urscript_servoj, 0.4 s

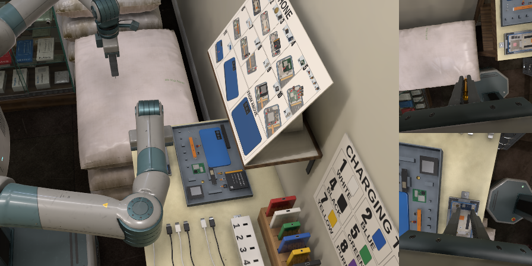R joints 87 23 -92 107 -94 88 -5, 550 -43 26, 0 0 -100, -100 2 0, 30. L joints 87 58 -72 127 98 -103 70, 470 292 141, 0 0 -100, 0 -100 0, 10. Torso joints 628. Base. Camera 474 -846 1219, 17 59 -79, 98 -21 5
servoj([1.5227, 0.3987, -1.6066, 1.8595, -1.6329, 1.5285, -0.0885]) # right
rq_move(195) # right
servoj([1.5206, 1.0151, -1.2585, 2.2227, 1.7112, -1.7985, 1.2211]) # left
rq_move(234) # left
set_torso([0.628])
set_base([0.000, 0.000, 0.0000])

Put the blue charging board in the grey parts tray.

servoj([1.5298, 0.3946, -1.6040, 1.8596, -1.6268, 1.5356, -0.0849]) # right
rq_move(190) # right
servoj([1.5207, 1.0149, -1.2584, 2.2219, 1.7115, -1.7988, 1.2205]) # left
rq_move(255) # left
set_base([0.000, 0.000, 0.0002])
